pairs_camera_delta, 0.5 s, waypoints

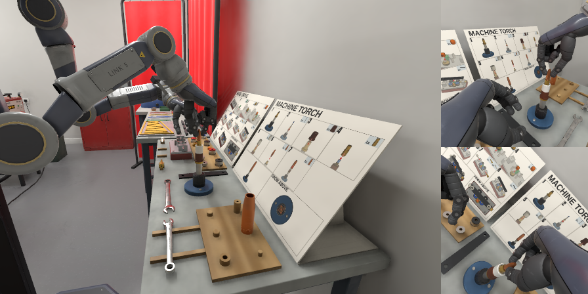R -60 -42 587, -4 95 32, 86 -13 49, 0, tips 14 37 124, 16 57 125, 6 45 72, -10 41 65, -21 40 58. L -126 -59 725, 0 92 -40, -97 10 22, 25, tips 15 -27 124, 23 -67 126, 6 -67 126, -10 -40 66, -21 -40 59. Base. Camera 328, 4 -95 -32

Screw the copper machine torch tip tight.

R: position x=+0 y=+0 z=+0 grip=+4 thumb thumb_x=-7 thumb_y=-3 thumb_z=+0 index index_x=+6 index_y=+3 index_z=+0 middle middle_x=+0 middle_y=+0 middle_z=-1 ring ring_x=+0 ring_y=+0 ring_z=+0 little little_x=+0 little_y=+0 little_z=+0 | L: position x=+0 y=+0 z=+0 thumb thumb_x=+0 thumb_y=+1 thumb_z=+0 ring ring_x=+0 ring_y=+0 ring_z=+0 little little_x=+0 little_y=+0 little_z=+0
